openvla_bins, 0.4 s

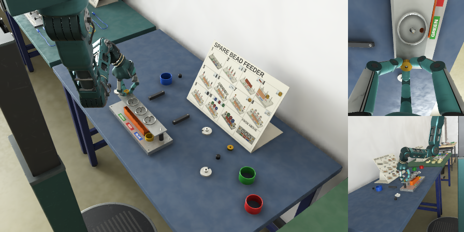R -211 -112 1564, 2 73 69, -99 9 -7, 17, tips 0 -16 152, 15 9 151, -15 9 151. Base. Camera 1078, -1 -73 -69

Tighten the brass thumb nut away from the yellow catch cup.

128 128 128 130 169 167 4 128 128 128 128 128 128 128 128 128 128 128 128
